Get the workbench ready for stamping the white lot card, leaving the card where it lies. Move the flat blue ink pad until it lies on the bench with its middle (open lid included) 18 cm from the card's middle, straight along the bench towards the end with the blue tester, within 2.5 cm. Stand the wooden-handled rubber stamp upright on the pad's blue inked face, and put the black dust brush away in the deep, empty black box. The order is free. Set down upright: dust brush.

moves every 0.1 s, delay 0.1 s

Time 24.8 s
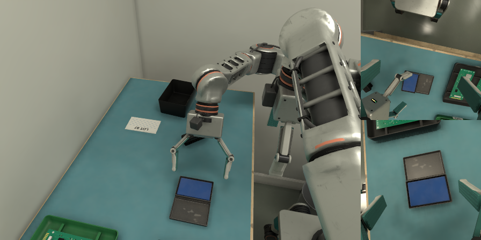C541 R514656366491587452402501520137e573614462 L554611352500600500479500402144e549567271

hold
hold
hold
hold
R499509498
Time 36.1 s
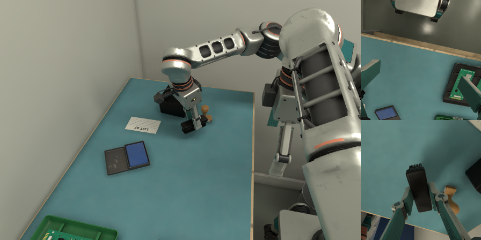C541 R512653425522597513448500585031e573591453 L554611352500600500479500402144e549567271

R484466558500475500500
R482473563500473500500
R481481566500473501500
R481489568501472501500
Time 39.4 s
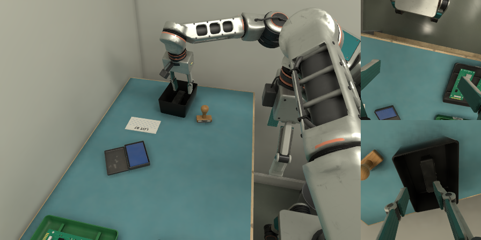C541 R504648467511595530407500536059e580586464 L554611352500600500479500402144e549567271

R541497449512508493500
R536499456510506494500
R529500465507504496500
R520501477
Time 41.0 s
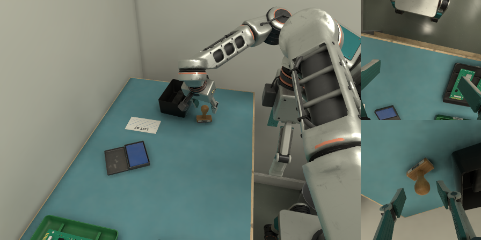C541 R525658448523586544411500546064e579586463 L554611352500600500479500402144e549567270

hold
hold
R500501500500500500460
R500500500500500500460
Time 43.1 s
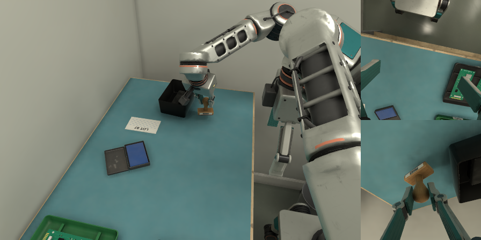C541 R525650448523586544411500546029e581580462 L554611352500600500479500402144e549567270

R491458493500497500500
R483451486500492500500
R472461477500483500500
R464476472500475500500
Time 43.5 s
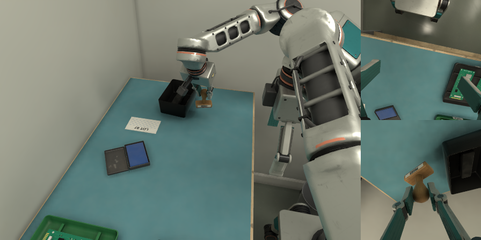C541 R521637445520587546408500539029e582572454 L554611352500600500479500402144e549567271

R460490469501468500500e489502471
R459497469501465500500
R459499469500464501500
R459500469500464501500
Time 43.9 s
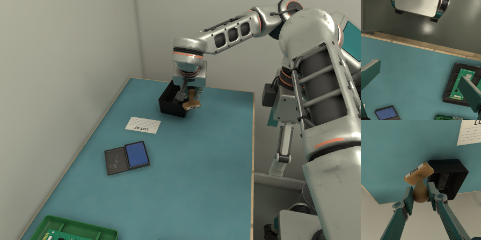C541 R507634435503586550400501503029e578573445 L554611352500600500479500402144e549567271

R459500469500464501500
R460501468500464501500
R460500468499464501500
R460500468499464501500
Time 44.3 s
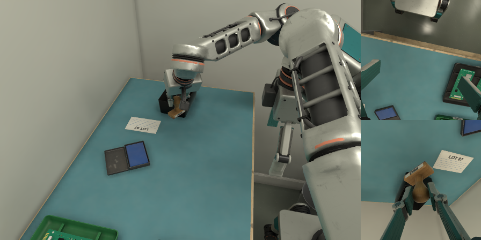C541 R494634424483586547407501464029e576575440 L554611352500600500479500402144e549567270

R460500468499464501500
R460500468500464501500
R460501468500464501500
R460503468499464501500
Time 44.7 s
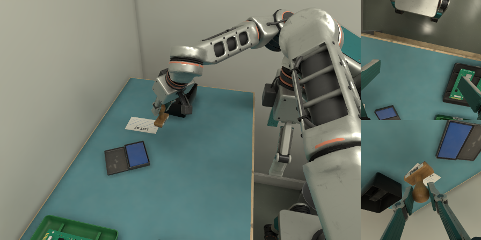C541 R481634414466587536429501430029e574579437 L554611352500600500479500402144e549567270

R461508469499464501500
R462515470499465501500
R465527471499466501500
R469539474499469501500
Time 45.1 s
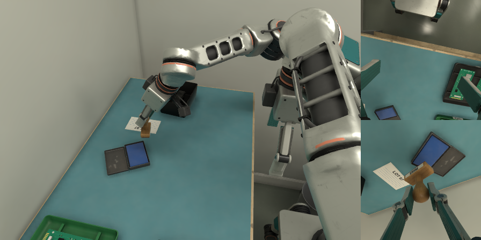C541 R469638404455587520461501408029e571586434 L554611352500600500479500402144e549567270

R478547482500478501500
R486548489
R493540495500495501500
R498530498
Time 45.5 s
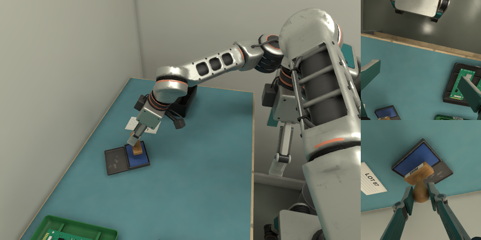C541 R463653399451587511479501402029e568596434 L554611352500600500479500402144e549567270

R499517499
R500508500
hold
R501501500499500500500
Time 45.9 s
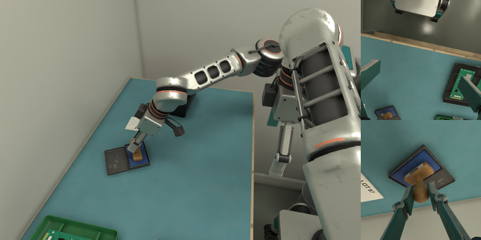C541 R463657399451587510480500402029e568598435 L554611352500600500479500402144e549567270

hold
hold
hold
R500500500500500500531
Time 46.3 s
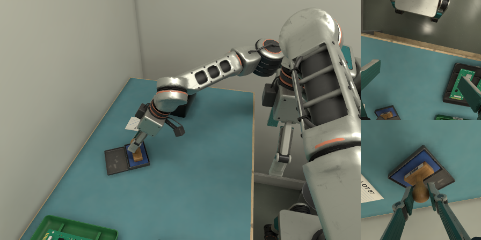C541 R463657399451587510480500402029e568598435 L554611352500600500479500402144e549567270

hold
hold
hold
hold
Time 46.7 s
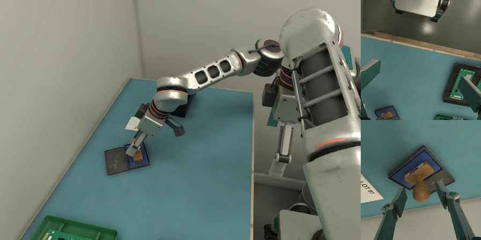C541 R463657399451587510480500402060e568598435 L554611352500600500479500402144e549567270

hold
R501496500
R502487499e500497501
R505474499500500500504e503488503
R509461499
R518455501500500500529
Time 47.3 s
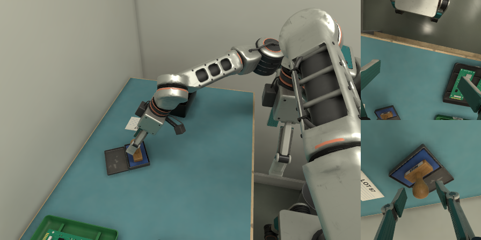C541 R464653399451587510480500402060e568595436 L554611352500600500479500402144e549567270

R531457503
R540466506500500500520
R545476508
R542486508500500499500
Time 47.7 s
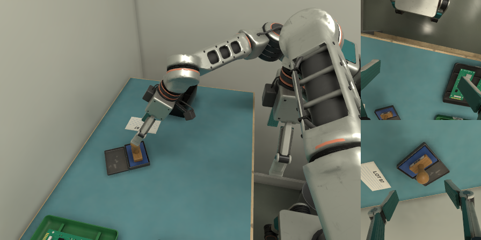C541 R472640399450586510480500402099e572587443 L554611352500600500479500402144e549567270

R535493507
R524498505
R513500503
hold
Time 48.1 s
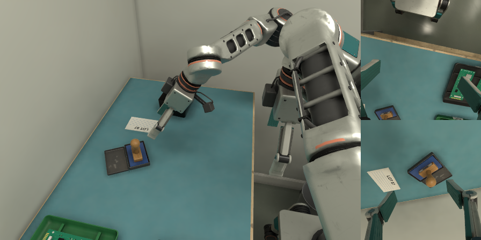C541 R484636402450586510480500402099e577581454 L554611352500600500479500402144e549567270

hold
hold
hold
hold
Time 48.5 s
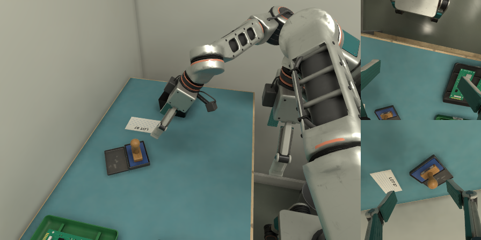C541 R485636402451587510480500402099e578580454 L554611352500600500479500402144e549567270

hold
hold
hold
hold
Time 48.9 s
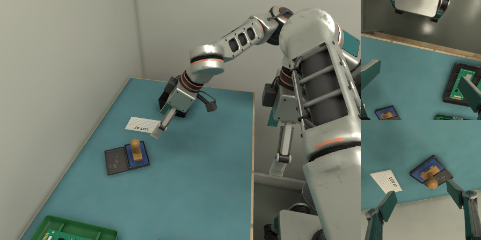C541 R485636402451587510480500402100e578580454 L554611352500600500479500402144e549567270

hold
hold
hold
hold
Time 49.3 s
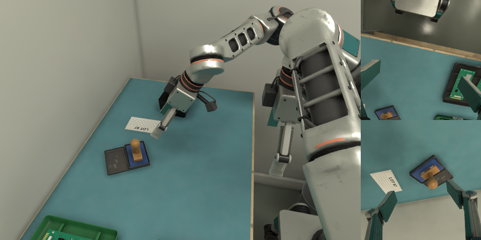C541 R485636402451587510480500402099e578580454 L554611352500600500479500402144e549567270

done
